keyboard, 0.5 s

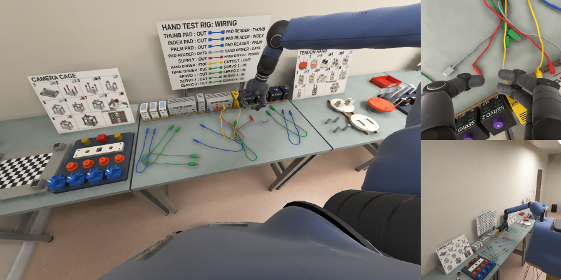R 220 529 647, -12 99 2, -93 -12 35, 22, tips 0 -23 159, 15 22 160, -15 22 160. Base. Head -12 52. Camera 616, 0 79 61, 100 0 0

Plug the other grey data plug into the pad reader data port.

> d44 f15 s14 k1 e18 l2
